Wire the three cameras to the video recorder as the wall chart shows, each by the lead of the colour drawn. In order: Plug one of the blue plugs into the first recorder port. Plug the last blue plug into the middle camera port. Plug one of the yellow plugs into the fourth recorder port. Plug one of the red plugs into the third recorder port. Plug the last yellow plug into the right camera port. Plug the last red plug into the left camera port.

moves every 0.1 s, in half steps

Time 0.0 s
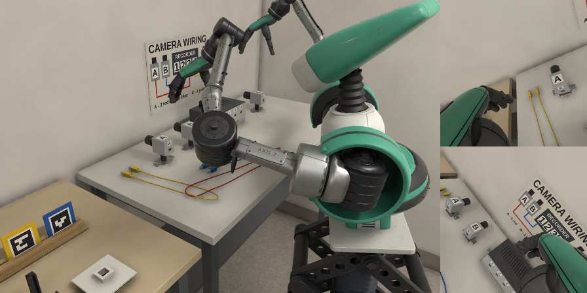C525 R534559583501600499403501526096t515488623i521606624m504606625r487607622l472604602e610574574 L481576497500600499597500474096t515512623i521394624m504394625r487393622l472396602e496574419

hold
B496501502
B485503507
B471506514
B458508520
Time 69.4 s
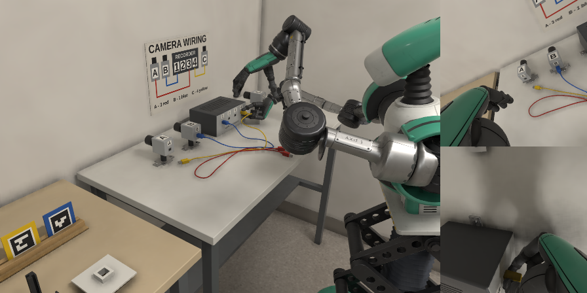C525 R528637632403500475500600499000t515536624i516559625m507545563r490543556l478542551e635621585 L528576511500600499597500477096t515512623i521394624m504394625r487393622l472396602e545574434

R498498501
R502502499
R507504498
hold
Rt503529487i506471486
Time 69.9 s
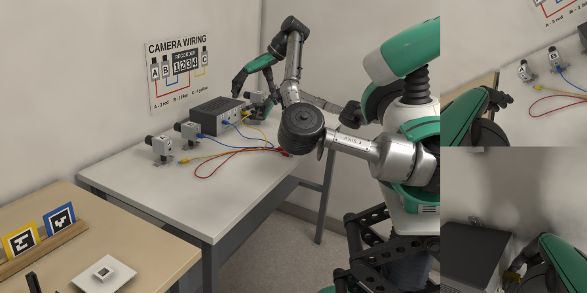C525 R529638632403499475499600499001t516535624i516558625m507545562r490543556l478542551e637622585 L527577510500600499597499477096t515512623i521394624m504394625r487393622l472396602e545574433

Rt503532485i506469484
Rt503533484i506468483
Rt503529487i506471485
Rt501514495i502486495
R502500501t500499500i499500500
R516498501t500499500i500501500
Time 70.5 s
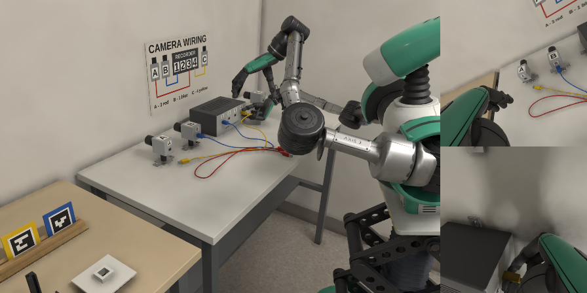C525 R529638632403499475499600499002t516534624i516558626m507545562r490543556l478542551e637622584 L527577511500600499597499477096t515512623i521394624m504394625r487393622l472396602e545574434

R539494503t500499500i500502500
R562480504t500499500i500502500
R575458501t500497500i499503500
R568430495t499492500i499508500m500499505r500500503l500499504
R552404493m500499504r500499504l500499503
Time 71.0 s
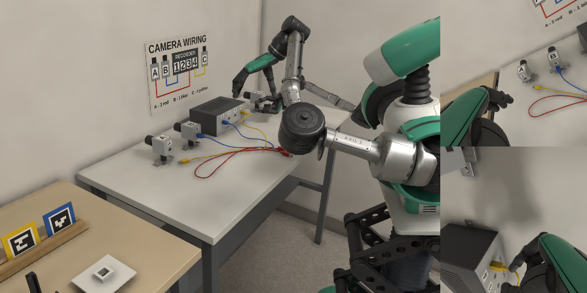C525 R545627632403499475499600500011t515528624i515565626m507544565r490543557l478541552e649621584 L527576511500600499597500477096t515512623i521394624m504394625r487393622l472396602e545574434

R538388491m499499507r500498507l501498506
R536384492t500499500l501499502e519466512
R527388493499500502500r500500503l501498503e510460515
R516396496m500500502r500500502l501499503
R505410497m500500502r500500502
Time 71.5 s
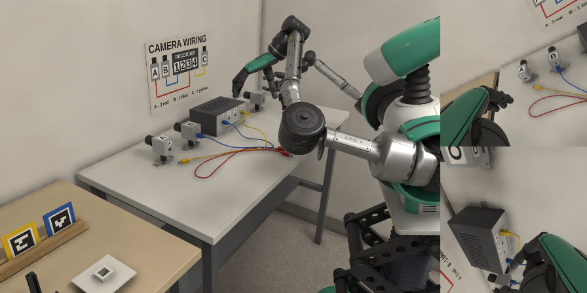C525 R551602630403499476499600499015t515526624i515568626m506543570r490541563l479539557e653612588 L527576511500600499597500477096t515512623i521394624m504394625r487393622l472396602e545574434

R500428500m500500502
R500446500m500500502r500500502
R502462501m500500502r500499501l500500501
R502480499m500500502
R500492500m500501502
